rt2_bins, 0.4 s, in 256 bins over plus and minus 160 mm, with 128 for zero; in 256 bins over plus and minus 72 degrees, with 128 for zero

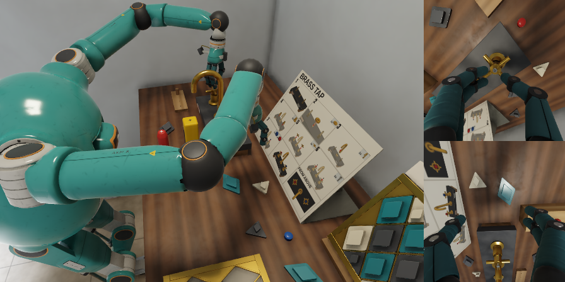R 557 -79 151, 0 0 -100, -100 -1 0, 104, tips 0 -61 146, 12 60 147, -12 60 147. L 557 307 157, -8 -6 -100, 69 71 -10, 21, tips 0 20 146, 12 -19 147, -12 -18 146. Base. Camera 342 -656 692, 15 74 -65, 98 -21 -2

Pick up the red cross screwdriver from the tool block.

0 128 128 128 128 128 128 45 128 128 128 128 128 128 128 128 128 99 142 164 132 122 129 188 128 130 128 128 125 128 128 125 128 128 128 128
